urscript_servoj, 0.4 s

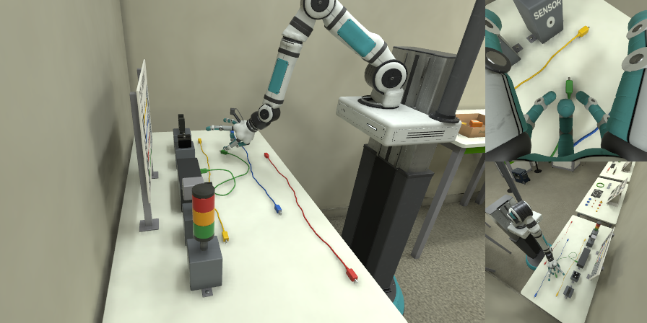R joints 16 46 122 32 -35 135, 583 -230 57, 53 -47 -70, -81 -6 -58, 95, tips 0 -119 127, 112 -36 129, 15 21 147, 12 -17 93, -25 -8 147. Torso joints 795. Base. Camera 838 958 597, -23 -86 -46, -97 24 5
servoj([0.2809, 0.7973, 2.1310, 0.5659, -0.6080, 2.3620])
rq_move(102)
set_thumb([0.000, -0.119, 0.127])
set_index([0.112, -0.036, 0.129])
set_middle([0.015, 0.021, 0.147])
set_ring([0.012, -0.017, 0.093])
set_little([-0.025, -0.008, 0.147])
set_torso([0.795])
set_base([0.000, 0.000, 0.0000])

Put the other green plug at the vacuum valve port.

servoj([0.2936, 0.8132, 2.1236, 0.5704, -0.6058, 2.3579])
set_thumb([0.000, -0.118, 0.127])
set_index([0.112, -0.036, 0.130])
set_middle([0.016, 0.022, 0.147])
set_ring([0.012, -0.017, 0.094])
